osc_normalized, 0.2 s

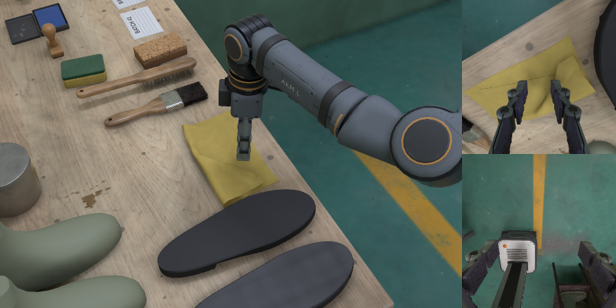R 641 -216 1015, 0 0 -100, 0 -100 0, 106. L 465 577 955, 2 8 -100, -90 44 1, 34. Camera -184 854 1694, 63 -24 -74, -41 -91 -6

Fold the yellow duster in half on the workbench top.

[0.000, 0.000, 0.000, 0.000, 0.000, 0.000, -1.00, -0.078, 0.004, 0.006, -0.045, 0.013, -0.163, 0.42]
